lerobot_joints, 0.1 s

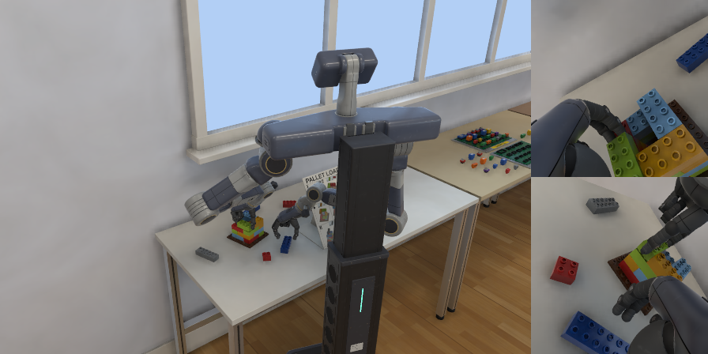R joints 2 -3 -49 97 8 -59 -18, 297 99 833, 0 0 -100, 48 88 0, 52, tips 15 13 124, 23 80 125, 7 80 126, -10 41 66, -22 39 60. L joints 75 52 -126 113 3 -82 98, 386 249 868, 0 -1 -100, -82 -58 0, 61, tips 15 -7 125, 23 -82 125, 6 -82 125, -10 -43 56, -22 -41 51. Torso joints 675. Base. Camera -1215 609 1917, 86 -24 -46, -28 -96 -1
{"right_j1.pos": 2.4, "right_j2.pos": -3.4, "right_j3.pos": -49.0, "right_j4.pos": 96.8, "right_j5.pos": 7.9, "right_j6.pos": -58.8, "right_j7.pos": -17.6, "right_grip.pos": 54, "right_thumb_x.pos": 15.5, "right_thumb_y.pos": 13.4, "right_thumb_z.pos": 124.5, "right_index_x.pos": 23.3, "right_index_y.pos": 79.8, "right_index_z.pos": 125.3, "right_middle_x.pos": 6.7, "right_middle_y.pos": 80.2, "right_middle_z.pos": 125.5, "right_ring_x.pos": -9.9, "right_ring_y.pos": 40.7, "right_ring_z.pos": 65.9, "right_little_x.pos": -21.6, "right_little_y.pos": 38.7, "right_little_z.pos": 59.7, "left_j1.pos": 74.9, "left_j2.pos": 52.1, "left_j3.pos": -126.5, "left_j4.pos": 112.8, "left_j5.pos": 3.0, "left_j6.pos": -81.7, "left_j7.pos": 98.0, "left_grip.pos": 63, "left_thumb_x.pos": 14.5, "left_thumb_y.pos": -6.5, "left_thumb_z.pos": 124.6, "left_index_x.pos": 23.3, "left_index_y.pos": -82.3, "left_index_z.pos": 125.3, "left_middle_x.pos": 5.9, "left_middle_y.pos": -81.9, "left_middle_z.pos": 125.0, "left_ring_x.pos": -9.8, "left_ring_y.pos": -43.0, "left_ring_z.pos": 55.7, "left_little_x.pos": -21.6, "left_little_y.pos": -41.4, "left_little_z.pos": 51.3, "t1.pos": 674.6, "forward.pos": 0.0, "left.pos": 0.0, "turn_left.pos": 0.0}

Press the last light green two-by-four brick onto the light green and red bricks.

{"right_j1.pos": 2.4, "right_j2.pos": -3.5, "right_j3.pos": -49.0, "right_j4.pos": 96.9, "right_j5.pos": 7.8, "right_j6.pos": -58.8, "right_j7.pos": -17.6, "right_grip.pos": 54, "right_thumb_x.pos": 15.7, "right_thumb_y.pos": 13.8, "right_thumb_z.pos": 124.4, "right_index_x.pos": 23.2, "right_index_y.pos": 80.2, "right_index_z.pos": 125.2, "right_middle_x.pos": 6.7, "right_middle_y.pos": 80.3, "right_middle_z.pos": 125.5, "right_ring_x.pos": -9.9, "right_ring_y.pos": 40.7, "right_ring_z.pos": 65.4, "right_little_x.pos": -21.4, "right_little_y.pos": 38.6, "right_little_z.pos": 59.8, "left_j1.pos": 75.0, "left_j2.pos": 52.5, "left_j3.pos": -126.0, "left_j4.pos": 113.9, "left_j5.pos": 3.5, "left_j6.pos": -82.4, "left_j7.pos": 97.5, "left_grip.pos": 67, "left_thumb_x.pos": 14.5, "left_thumb_y.pos": -4.7, "left_thumb_z.pos": 124.5, "left_index_x.pos": 23.4, "left_index_y.pos": -85.3, "left_index_z.pos": 125.3, "left_middle_x.pos": 5.9, "left_middle_y.pos": -85.4, "left_middle_z.pos": 125.0, "left_ring_x.pos": -10.1, "left_ring_y.pos": -42.4, "left_ring_z.pos": 56.0, "left_little_x.pos": -21.2, "left_little_y.pos": -41.0, "left_little_z.pos": 51.8, "t1.pos": 674.7, "forward.pos": 0.1, "left.pos": 0.0, "turn_left.pos": 0.0}
